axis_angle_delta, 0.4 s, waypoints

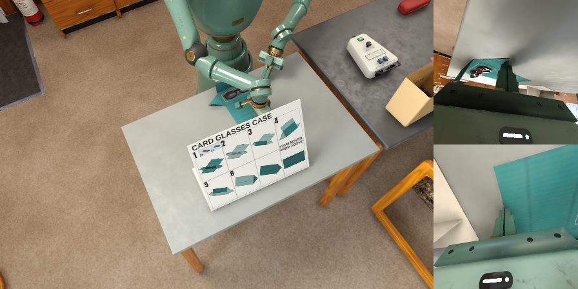R 550 -121 15, 0 0 -100, -100 -1 0, 1. L 387 3 17, 35 -59 -73, 86 50 0, 0. Base. Camera 1178 -553 1201, -45 17 -88, 45 89 -6

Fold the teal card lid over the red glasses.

right position: 0.1 0.0 0.0; rotation: -0.36 -0.49 -0.79 0.1; gripper: 0.4
left position: -0.1 0.0 -0.7; rotation: 0.77 0.57 -0.30 1.0; gripper: 0.0
base: 0.0 0.0 0.0
